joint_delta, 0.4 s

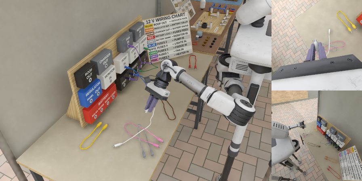R joints -112 100 68 128 104 97 99, 531 372 259, 22 53 -82, 92 -38 0, 12. Torso joints 659. Base. Camera 145 1166 1051, 39 -69 -61, -88 -46 -4

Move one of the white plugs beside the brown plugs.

R489518480525476508478488
